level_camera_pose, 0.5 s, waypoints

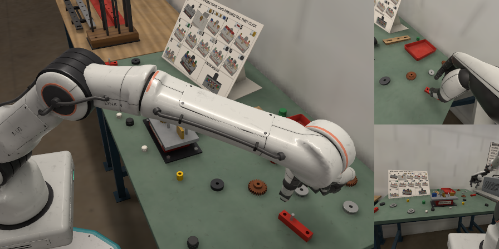R 243 625 534, -15 98 14, 72 1 70, 18, tips 21 39 177, 22 94 179, 9 62 105, -14 57 94, -30 55 84. Base. Camera 755, 0 64 77, 100 0 0
R561656384485598514572501570018t500500500i500500500m500500500r500500500l500500500 B500500500

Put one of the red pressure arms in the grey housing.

R566673379487598517578500562018m499500500l500501500
